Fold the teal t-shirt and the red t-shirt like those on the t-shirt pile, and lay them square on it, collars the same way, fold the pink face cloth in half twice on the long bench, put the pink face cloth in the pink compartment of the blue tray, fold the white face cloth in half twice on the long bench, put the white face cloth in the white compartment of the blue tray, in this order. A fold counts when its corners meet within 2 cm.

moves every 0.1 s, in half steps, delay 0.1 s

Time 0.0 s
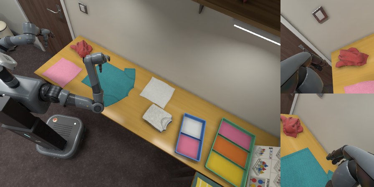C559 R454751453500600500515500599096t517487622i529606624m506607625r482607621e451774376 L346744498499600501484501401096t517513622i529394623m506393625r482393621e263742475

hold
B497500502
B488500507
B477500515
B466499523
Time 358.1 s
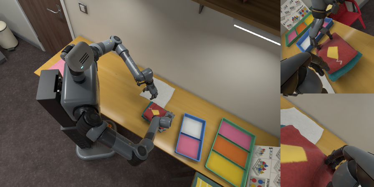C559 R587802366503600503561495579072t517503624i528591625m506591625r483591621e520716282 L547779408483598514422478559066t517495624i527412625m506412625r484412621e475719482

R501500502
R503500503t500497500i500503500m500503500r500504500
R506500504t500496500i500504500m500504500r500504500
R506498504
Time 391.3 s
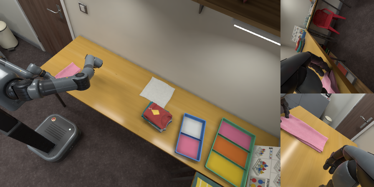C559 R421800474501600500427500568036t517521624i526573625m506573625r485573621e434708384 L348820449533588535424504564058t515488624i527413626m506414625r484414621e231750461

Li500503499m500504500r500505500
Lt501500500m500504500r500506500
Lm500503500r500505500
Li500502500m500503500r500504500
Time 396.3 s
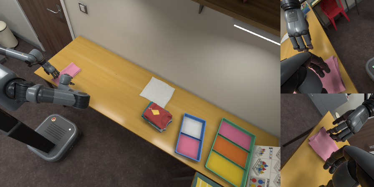C559 R381806444533591525423511563038t517520624i526574625m506574625r485574621e436719357 L336810461491600505409490540056t517489624i527417625m506417624r484417621e233739469

R442522487509496488500 L502514499500506500500
R443522489507496489500 L502514499500506500500
R445522490507498489500 L502512499500506500500
R448518491507498489500e480552527 L500510500500506500500
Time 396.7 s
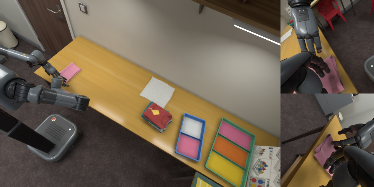C559 R369811442540586531423514562039t517519624i526575625m506574625r485575621e433732360 L337813461491600505411490545056t517489624i527417625m506417624r484417621e234740470

R453516494505496490500 L499510498
R461514497504496492500 L500510500500502500500
R471512498502498495500 L500506500500502500500
R480510499502500495500 L500504500500502500500
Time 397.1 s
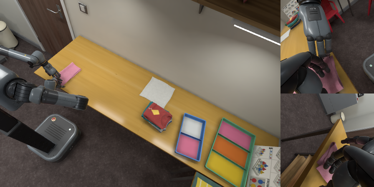C559 R359814441545582534423517561039t517519624i526575625m506574625r485575621e429742365 L337815460492600505412490547056t517489624i527417625m506417624r484417621e235741470

R489506500
R496502499500498500500 L501500497i500499500
R497500499
Rr500502500 L504498499i500497500
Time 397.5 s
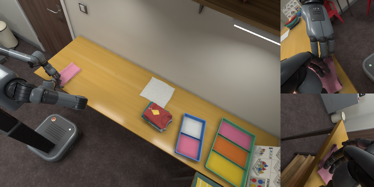C559 R358815441546581535423517561039t517519624i526575625m506574625r485574621e427745366 L336816460492600505413490548055t517489624i527419625m506417624r484417621e235741470

hold
R496502501r500503500
R496504499 L502500499i500497500
R495508498 L504502499
R495512498r500504500 L505502496
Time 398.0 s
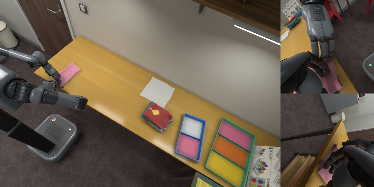C559 R358816440546581535423517561039t517519624i526575625m506574625r485574621e427745365 L336816461492600505413490548055t517489624i527418625m506417624r484417621e235741470

R494512500 L505504496i500497499
R494510500 L507502495
R494508500 L506502493i500495499
Rr500505500 L506504493
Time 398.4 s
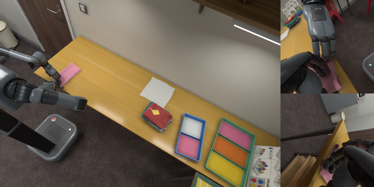C559 R357818440546581536423517562039t517519624i526574625m506574625r485573621e426746365 L337818461491599505413490548054t517489624i527421625m506417624r484417621e236742470

R496504499r499506500 L506504493i501493500
Rr499507500 L506504493i501492500
Ri500503501r499508500 L504502494
L503500497
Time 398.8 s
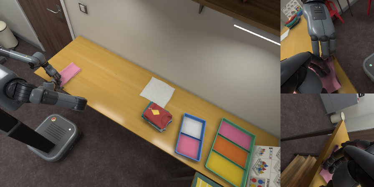C559 R357818440546581536423516562038t517519624i526573624m506574625r485572621e426746365 L337819461492600505413491548055t517489624i527418625m506417624r484417621e236742469

Rr499508500 L499500498
Ri500504500r499508500 L496500499i501494499
L494502500
L492502503
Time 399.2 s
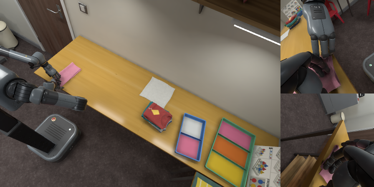C559 R357818440546581536423516561038t517519624i526573624m506574625r485577621e426746365 L336819461492600505413491548057t517489624i527415625m506417624r484417621e235742469

Ri500505501 L492502503
Rr500502500 L492500503i500499500
Rr500500499
Ri501506501r500498500 Li500501500
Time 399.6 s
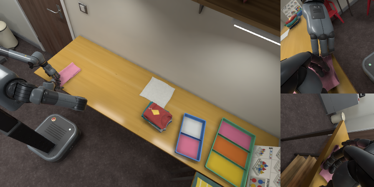C559 R357818440546581536423517561038t517519624i526573625m506574625r484581621e426747365 L334819461492600505413491548058t517489623i527413624m506416624r484417621e234741469

Rr500496500 Li500502500
Rr500496500 Li500502500
Rr500497500 Li500503500m500502500
Ri501507501r500498500
hold
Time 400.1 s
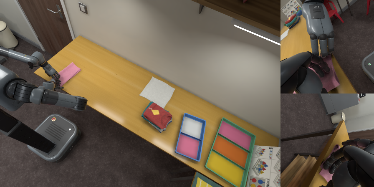C559 R357818440546581536423517561039t517519624i526574625m506574625r485576621e426747366 L334819461492600505413490548057t517490623i527416624m506417625r484417621e234741469

Ri501507500 Li500502501
R500504500
R502500499 L501498502i500502501
R502494499 L500496500
R500492500 L498494501
R496492501i500502501
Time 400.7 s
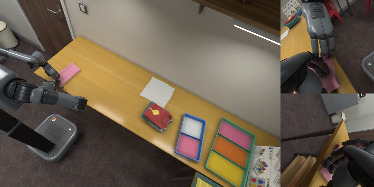C559 R357817440546581536423517561041t517519624i526578625m506574625r485575621e426746366 L334818461492600505413490548055t517490623i527418625m506418625r484417621e234741469

R493496505i500500501 L500498500i500500499m500499500
R491500505i500496500 Li500499499
R491502503i500495499
R492504503 L500502500i500499500
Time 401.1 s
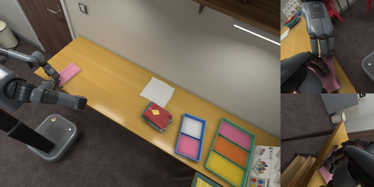C559 R355816441546581535423518561041t517519624i526579625m506574625r485575621e426747367 L334818462492600505413490548055t517490624i527418625m506417625r484417621e234740469

R496508501 L500504500
R498510501i500499500 L502504499
R498510501r500502500 L501504497
R498508501 Li500498500
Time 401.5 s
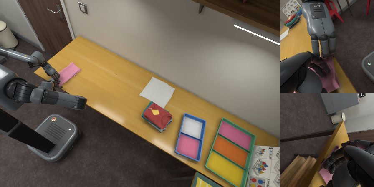C559 R355817441546581536423517561039t517519624i526575624m506574625r485574621e425748367 L334819462491600505413490548055t517490624i527418625m506417624r484417621e234741469

hold
Rr500503500 Li500497500
L500500500
Ri500501501r500504501 L496500501i500497500
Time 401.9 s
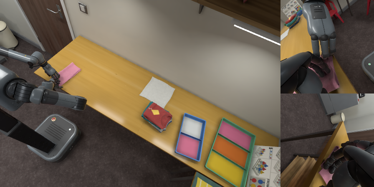C559 R354818441546581536423516561039t517519624i526574624m506574625r485574621e425748367 L334819462492600505413491547055t517490624i527418625m506417624r484417621e234741469

L492500503i500497500
Ri500502501 L491500505
Rr500501500 L490502508m500501500
Ri500503500r500499499 L492502507
